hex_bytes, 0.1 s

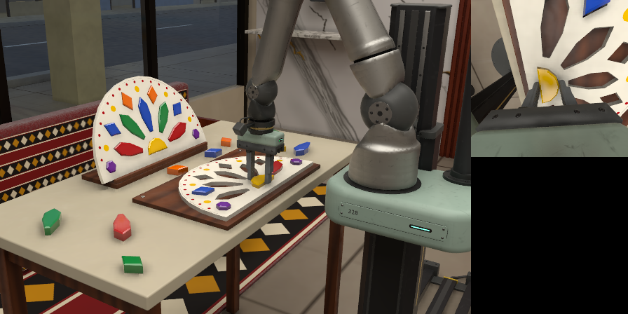R 65 490 1290, 0 100 -1, -84 0 54, 39. Base. Camera 527, 0 32 95, 100 -1 0

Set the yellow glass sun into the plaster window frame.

800800800800800800820800800800
